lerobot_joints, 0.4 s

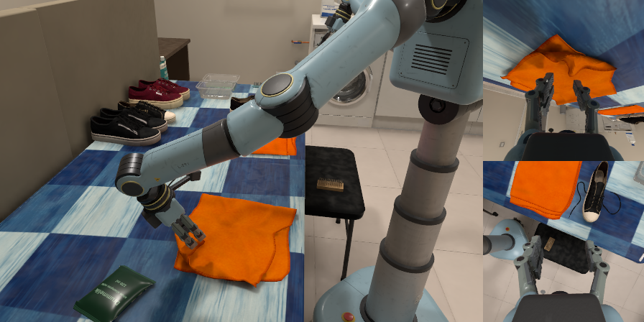R joints 47 5 74 29 -108 -61, 620 -190 1048, 17 39 -90, 94 -35 3, 75. L joints -4 60 39 92 -87 36, 205 659 817, -1 -48 -88, 100 -3 0, 36. Torso joints 533. Camera -406 968 1391, 70 -52 -49, -59 -81 1
{"right_j1.pos": 46.9, "right_j2.pos": 5.0, "right_j3.pos": 74.3, "right_j4.pos": 28.9, "right_j5.pos": -108.4, "right_j6.pos": -61.2, "right_grip.pos": 72, "left_j1.pos": -3.6, "left_j2.pos": 60.2, "left_j3.pos": 39.4, "left_j4.pos": 91.6, "left_j5.pos": -87.0, "left_j6.pos": 35.8, "left_grip.pos": 35, "t1.pos": 532.9}

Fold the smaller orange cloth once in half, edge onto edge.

{"right_j1.pos": 46.9, "right_j2.pos": 5.0, "right_j3.pos": 74.4, "right_j4.pos": 28.9, "right_j5.pos": -108.5, "right_j6.pos": -61.2, "right_grip.pos": 72, "left_j1.pos": -14.7, "left_j2.pos": 65.7, "left_j3.pos": 51.8, "left_j4.pos": 92.9, "left_j5.pos": -85.6, "left_j6.pos": 33.7, "left_grip.pos": 35, "t1.pos": 532.8}
